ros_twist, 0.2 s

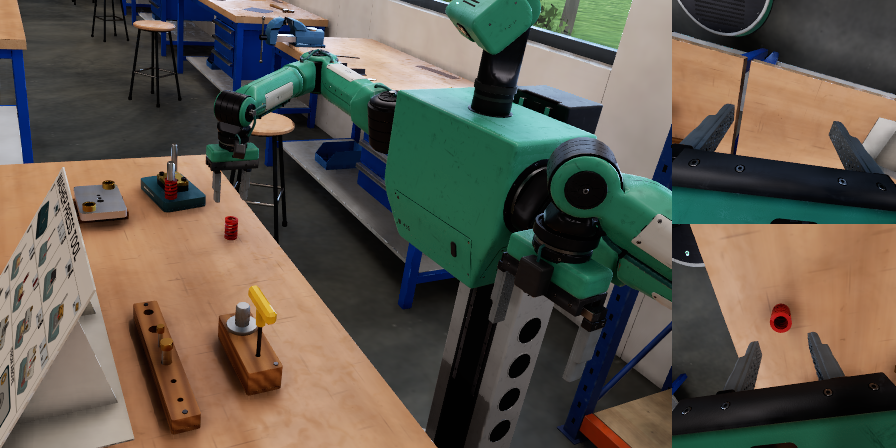R 352 -458 986, 0 -1 -100, 100 -7 1, 54. L 332 417 1172, 0 0 -100, 0 100 0, 110. Base. Camera 892 802 1592, -50 -75 -43, -85 51 11

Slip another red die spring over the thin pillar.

right_twist: {linear: {x: -0.014, y: 0.037, z: -0.088}, angular: {x: 0.00, y: 0.00, z: 0.00}}
right_gripper: {position: 0.054}
left_twist: {linear: {x: 0.000, y: 0.002, z: -0.001}, angular: {x: 0.00, y: 0.00, z: 0.00}}
left_gripper: {position: 0.110}
cmd_vel: {linear: {x: 0.000, y: 0.000}, angular: {z: 0.00}}
